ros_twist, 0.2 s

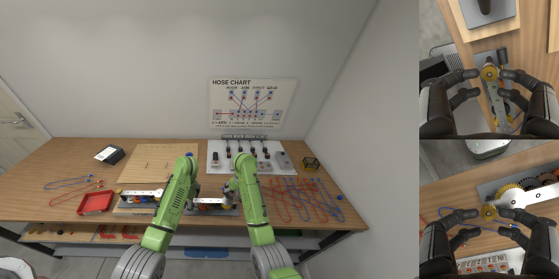R 505 -118 85, 0 0 -100, 25 97 0, 30, tips 18 -23 131, 18 23 131, -18 23 131, -18 -22 130. L 479 104 84, 0 0 -100, 97 -25 0, 31, tips 19 23 131, 18 -23 131, -18 -22 130, -18 22 130. Base. Camera 119 3 767, 77 3 -63, 3 -100 0

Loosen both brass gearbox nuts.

right_twist: {linear: {x: -0.022, y: -0.038, z: -0.003}, angular: {x: 0.00, y: -0.01, z: -2.19}}
right_gripper: {position: 0.030}
right_thumb: {thumb_x: 0.000, thumb_y: 0.000, thumb_z: 0.000}
right_index: {index_x: 0.000, index_y: 0.000, index_z: 0.000}
right_middle: {middle_x: 0.000, middle_y: 0.000, middle_z: 0.000}
right_ring: {ring_x: 0.000, ring_y: 0.000, ring_z: 0.000}
left_twist: {linear: {x: -0.037, y: 0.022, z: 0.002}, angular: {x: -0.01, y: -0.01, z: -2.23}}
left_gripper: {position: 0.031}
left_thumb: {thumb_x: 0.000, thumb_y: 0.000, thumb_z: 0.000}
left_index: {index_x: 0.000, index_y: 0.000, index_z: 0.000}
left_middle: {middle_x: 0.000, middle_y: 0.000, middle_z: 0.000}
left_ring: {ring_x: 0.000, ring_y: 0.000, ring_z: 0.000}
cmd_vel: {linear: {x: 0.000, y: 0.000}, angular: {z: 0.00}}
